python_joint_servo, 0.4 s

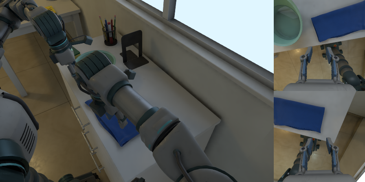R joints 112 41 -82 134 -78 94 -99, 347 -111 1016, 17 4 -99, 24 -97 0, 43. L joints 115 51 -85 138 103 -91 70, 343 158 1014, 18 -5 -98, -30 -96 -1, 44. Torso joints 285. Camera 189 -444 1499, 41 57 -71, 80 -60 -2
right.servo_j([1.953, 0.718, -1.423, 2.342, -1.354, 1.632, -1.736])
right.gripper.move(0.043)
left.servo_j([2.010, 0.898, -1.479, 2.409, 1.806, -1.593, 1.228])
left.gripper.move(0.044)
torso.move(0.285)

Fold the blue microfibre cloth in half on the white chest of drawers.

finish()
